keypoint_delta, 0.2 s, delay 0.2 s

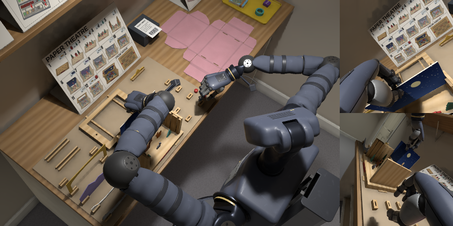R 229 1248 830, -38 91 -17, -83 -42 -36, 17, tips 14 24 124, 15 69 126, 6 43 74, -10 40 66, -21 39 60. L -44 1150 705, -6 100 5, 81 8 -58, 0, tips 15 -39 124, 24 -52 125, 6 -53 125, -10 -43 56, -22 -41 51. Base. Camera 2194, 6 85 52, 100 -7 0

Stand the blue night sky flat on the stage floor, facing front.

R500500500503502501496499498t500500500i500500500m500500500r500500500l500500500 L500556500501499501501499501t501493498i499504499m500504498r500500500l501500500 B500500500
